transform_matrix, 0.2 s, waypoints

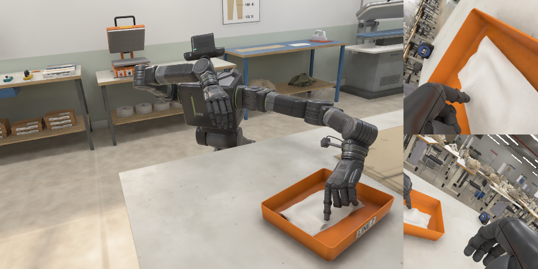R 530 258 1052, 25 27 -93, 76 54 36, 36, tips 15 21 124, 21 72 126, 4 73 125, -13 74 121, -28 75 109. L 617 626 869, 20 24 -95, -85 52 -5, 74, tips 13 13 122, 21 -108 123, 6 -43 74, -10 -40 66, -22 -39 60. Camera 1380 584 1407, -83 -41 -39, -42 91 -6
right matrix: -0.594 0.764 0.251 0.530 0.801 0.536 0.266 0.258 0.069 0.360 -0.931 1.052; gripper: 0.036; thumb: 0.015 0.021 0.124; index: 0.021 0.072 0.126; middle: 0.004 0.073 0.125; ring: -0.013 0.074 0.121; little: -0.028 0.075 0.109
left matrix: -0.481 -0.852 0.205 0.617 -0.821 0.520 0.236 0.626 -0.308 -0.055 -0.950 0.869; gripper: 0.074; thumb: 0.013 0.013 0.122; index: 0.021 -0.108 0.123; middle: 0.006 -0.043 0.074; ring: -0.010 -0.040 0.066; little: -0.022 -0.039 0.060

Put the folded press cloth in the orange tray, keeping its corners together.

right matrix: -0.594 0.764 0.251 0.530 0.801 0.536 0.266 0.258 0.069 0.359 -0.931 1.052; gripper: 0.037; index: 0.021 0.073 0.125
left matrix: -0.482 -0.851 0.208 0.617 -0.821 0.521 0.232 0.626 -0.306 -0.059 -0.950 0.866; gripper: 0.073; thumb: 0.015 0.013 0.123; index: 0.021 -0.110 0.122
